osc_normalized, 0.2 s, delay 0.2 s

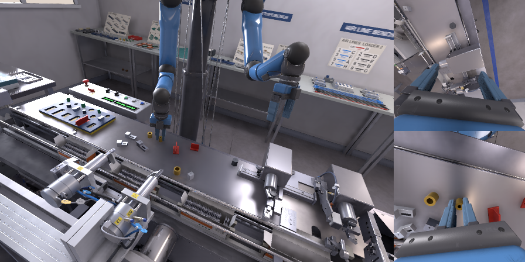R 442 -272 925, 0 0 -100, 20 98 0, 19. L 661 161 1185, 21 -2 -98, -38 92 -10, 94. Base. Camera 1206 -318 1523, -78 23 -58, 20 97 12

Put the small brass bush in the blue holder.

[0.002, 0.000, 0.030, 0.000, 0.000, 0.000, 0.99, 0.000, 0.000, 0.000, 0.000, 0.000, 0.000, -1.00, 0.000, 0.000, 0.000]
